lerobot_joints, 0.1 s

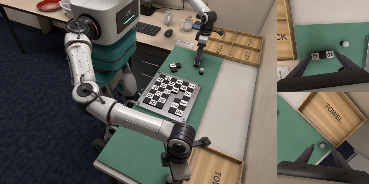R joints 77 50 -75 54 -100 90 -31, 562 -467 75, 0 0 -100, 57 -82 0, 76. L joints 85 58 -97 101 -94 79 48, 458 305 47, 0 -1 -100, 10 -100 1, 112. Torso joints 356. Base. Camera 586 -760 788, -32 62 -72, 89 45 -1
{"right_j1.pos": 77.4, "right_j2.pos": 49.7, "right_j3.pos": -74.7, "right_j4.pos": 54.2, "right_j5.pos": -100.0, "right_j6.pos": 89.7, "right_j7.pos": -31.5, "right_grip.pos": 59, "left_j1.pos": 84.9, "left_j2.pos": 58.2, "left_j3.pos": -96.8, "left_j4.pos": 100.6, "left_j5.pos": -94.2, "left_j6.pos": 79.2, "left_j7.pos": 48.5, "left_grip.pos": 88, "t1.pos": 356.0, "forward.pos": 0.0, "left.pos": 0.0, "turn_left.pos": 0.0}

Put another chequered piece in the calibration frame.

{"right_j1.pos": 77.4, "right_j2.pos": 49.7, "right_j3.pos": -74.7, "right_j4.pos": 54.2, "right_j5.pos": -100.0, "right_j6.pos": 89.7, "right_j7.pos": -31.5, "right_grip.pos": 59, "left_j1.pos": 84.4, "left_j2.pos": 58.1, "left_j3.pos": -96.9, "left_j4.pos": 100.4, "left_j5.pos": -94.5, "left_j6.pos": 78.7, "left_j7.pos": 48.4, "left_grip.pos": 88, "t1.pos": 355.9, "forward.pos": -0.1, "left.pos": 0.0, "turn_left.pos": 0.0}
